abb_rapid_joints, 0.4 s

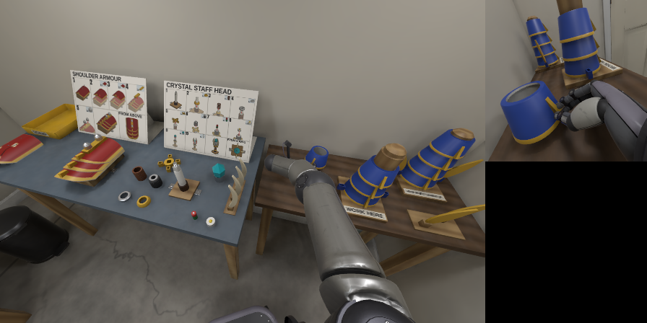R joints 82 23 36 38 70 86 22, 576 -457 40, 47 -77 -44, -86 -52 0, 1, tips 13 32 103, 20 46 105, 5 46 105, -8 34 48. Torso joints 714. Base. Head -15 46. Camera 129 -23 628, 67 -18 -72, -26 -97 0
MoveAbsJ [82.5,23.2,36.1,38.1,69.5,85.5,22.2], vmax, fine, tool0;
g_MoveTo 1.3;
Set_thumb [12.7,31.7,103.5];
Set_index [19.9,45.6,105.4];
Set_middle [5.1,45.6,104.7];
Set_ring [-8.5,34.1,48.1];
Set_torso [713.7];
Set_base [0.0,0.0,0.0];
Set_head [-15.0,46.0];

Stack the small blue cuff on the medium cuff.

MoveAbsJ [84.4,24.0,35.9,40.6,69.3,86.3,22.5], vmax, fine, tool0;
g_MoveTo 0.0;
Set_thumb [18.7,68.6,79.5];
Set_index [15.2,24.2,94.0];
Set_middle [3.2,26.5,92.3];
Set_ring [-8.4,35.1,46.9];
